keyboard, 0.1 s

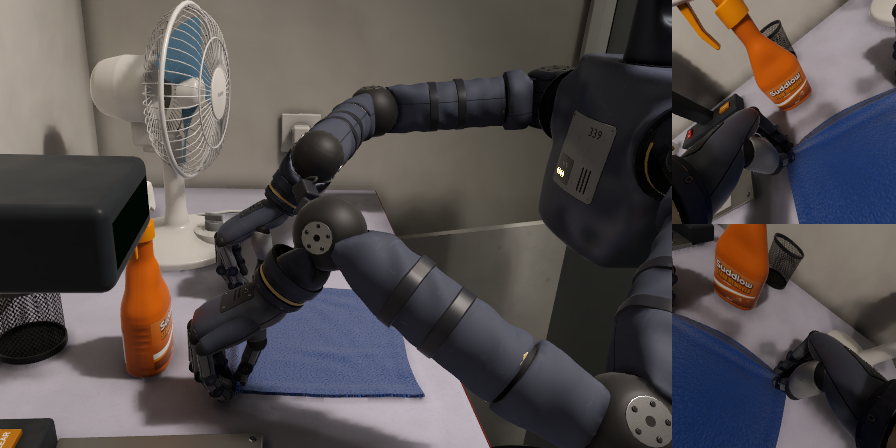R -116 418 741, 1 100 -9, -100 0 -7, 1, tips 15 33 125, 21 49 125, 4 48 126, -13 47 121, -28 49 109. L -102 418 542, -1 100 9, 100 0 6, 1, tips 16 -35 125, 21 -52 126, 4 -50 125, -13 -47 122, -28 -49 109. Camera 434, 2 38 92, 100 -4 0

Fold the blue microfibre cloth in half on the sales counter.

R> d1 r6 x1 L> d1 r5 x1
